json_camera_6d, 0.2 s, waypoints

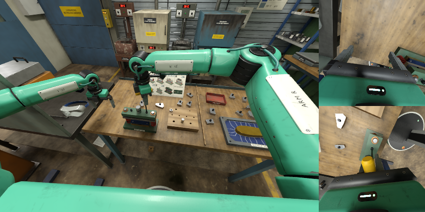R -74 -25 565, 0 70 71, 35 67 -66, 19. L -361 0 698, 1 70 72, 100 -2 1, 110. Base. Head 3 46. Camera 617, 0 -70 -72
{"right": {"position": [-0.074, -0.025, 0.565], "rotation": [0.938, -0.250, 0.239, 0.346, 0.669, -0.657], "gripper": 0.019}, "left": {"position": [-0.361, 0.000, 0.698], "rotation": [-0.022, -0.716, 0.698, 1.000, -0.020, 0.011], "gripper": 0.110}, "base": [0.000, 0.000, 0.000], "head": [0.051, 0.798]}

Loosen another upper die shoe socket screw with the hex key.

{"right": {"position": [-0.075, -0.025, 0.566], "rotation": [0.351, -0.667, 0.657, 0.936, 0.253, -0.244], "gripper": 0.011}, "left": {"position": [-0.361, 0.000, 0.698], "rotation": [-0.022, -0.715, 0.698, 1.000, -0.020, 0.011], "gripper": 0.110}, "base": [0.000, 0.000, 0.000], "head": [0.068, 0.795]}
